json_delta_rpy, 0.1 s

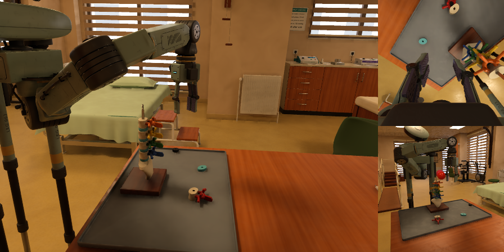R 610 211 272, -1 -1 -100, -59 -81 1, 51. Base. Camera 874 -642 501, -26 91 -32, 96 29 2

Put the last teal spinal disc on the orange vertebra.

{"arm": {"position": {"x": 5.2, "y": 8.3, "z": -4.9}, "rotation": {"roll": 0.2, "pitch": -0.4, "yaw": -3.8}, "grip": 0.40}}
